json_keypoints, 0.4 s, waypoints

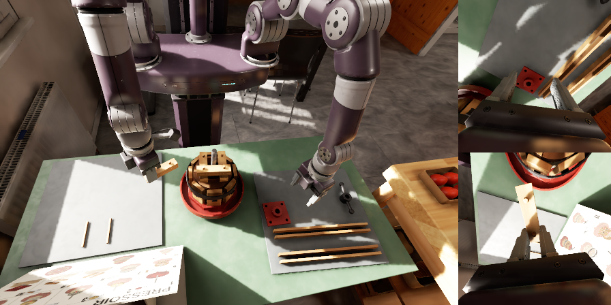R 365 -187 202, 0 -1 -100, 89 45 0, 23. L 452 280 130, 0 0 -100, 94 33 0, 70. Base. Camera 724 -72 760, -58 18 -80, 18 98 9
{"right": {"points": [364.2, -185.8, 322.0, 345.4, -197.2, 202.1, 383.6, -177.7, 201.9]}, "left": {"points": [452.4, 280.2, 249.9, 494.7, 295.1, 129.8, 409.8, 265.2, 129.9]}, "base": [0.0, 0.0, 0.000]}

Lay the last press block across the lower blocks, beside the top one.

{"right": {"points": [317.9, -68.4, 369.4, 307.3, -69.3, 249.5, 327.2, -68.7, 249.3]}, "left": {"points": [452.3, 280.3, 249.9, 494.7, 295.2, 129.9, 409.8, 265.3, 129.9]}}
